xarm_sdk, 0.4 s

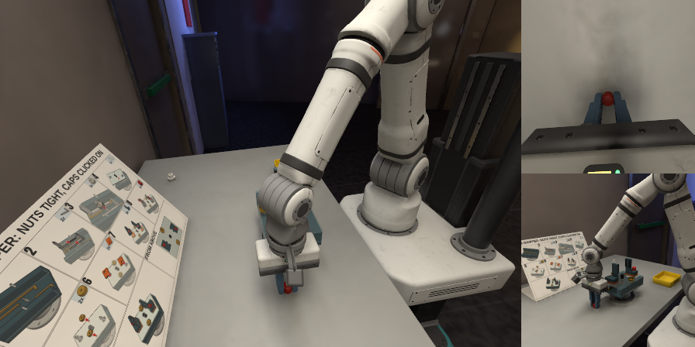R 409 199 15, -1 0 -100, 100 -1 -1, 18. Base. Camera 481 508 474, -9 -86 -51, -99 14 -6
arm.set_servo_cartesian([409.5, 199.0, 14.8, -179.6, 0.2, 89.5])
arm.set_gripper_position(138)
base.move(0.0, 0.0, 0.0)

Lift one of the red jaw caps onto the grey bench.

arm.set_servo_cartesian([409.5, 199.0, 14.6, -179.7, 0.1, 89.5])
arm.set_gripper_position(246)
base.move(0.1, 0.0, 0.0)
